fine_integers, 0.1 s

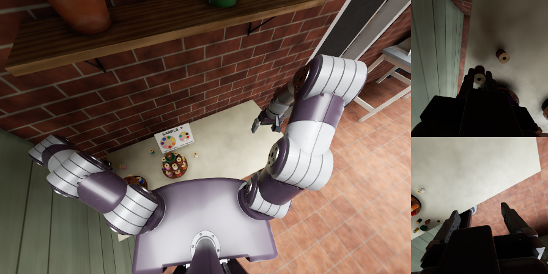R 385 -339 1132, 0 0 -100, 0 -100 0, 94. L 317 544 875, 1 1 -100, 36 -93 -1, 26. Base. Camera 9 -5 1743, 51 -5 -86, -10 -100 0
38539,-33870,113197,31402,1,-32,9400,31733,54400,87529,-30805,-5814,-108,2578,0,0,0

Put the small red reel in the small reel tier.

38543,-33880,113193,31411,1,-26,9400,31691,54288,88676,-30855,-5826,-24,1638,26,2,0
